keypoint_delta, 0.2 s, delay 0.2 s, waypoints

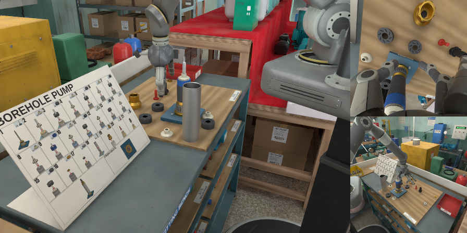R -52 421 1051, 1 100 4, 7 -4 100, 51, tips 0 -38 176, 30 124 157, 0 36 178, -30 125 157. Base. Camera 546, 0 47 88, 100 0 0

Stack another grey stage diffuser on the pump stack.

R478551527471500493530500503t500493500i500500500m500506500r500500500 B501500500
